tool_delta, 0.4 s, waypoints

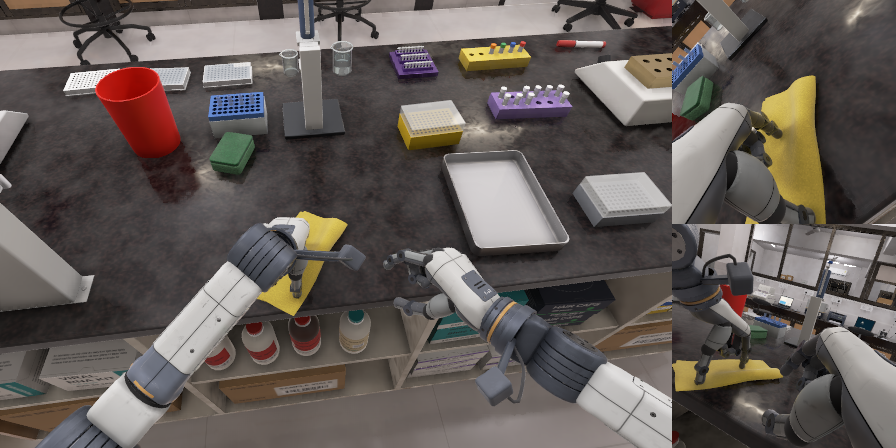R 88 483 258, -62 71 32, -26 -58 78, 26, tips 15 18 124, 15 75 125, 6 43 74, -10 40 66, -22 39 60. L -63 549 327, 1 100 1, -3 1 -100, 57, tips 16 3 124, 15 -96 125, 6 -43 74, -10 -40 66, -21 -39 60. Camera 564, 0 80 60, 100 0 0

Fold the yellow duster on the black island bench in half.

R500500501501501500499t500500500i500500500m500499499r500500499l501500500 L507510502500500470501t502500500i500500500m500500500r500500500l500500500
